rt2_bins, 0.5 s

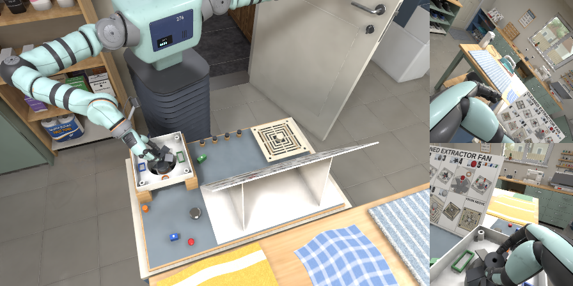R 522 -303 983, 17 54 -82, 96 -29 0, 14, tips 14 20 104, 13 57 105, 6 37 53. L 468 415 1278, 31 -95 -10, -86 -32 40, 81, tips 13 10 103, 18 -89 104, 3 -89 105. Base. Camera 984 -410 1630, -49 34 -80, 58 82 -1

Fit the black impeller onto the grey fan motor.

0 128 127 124 127 127 128 255 128 128 128 128 128 128 128 128 128 128 128 128 128 128 128 0 128 128 128 128 128 128 128 128 128 128 128 128
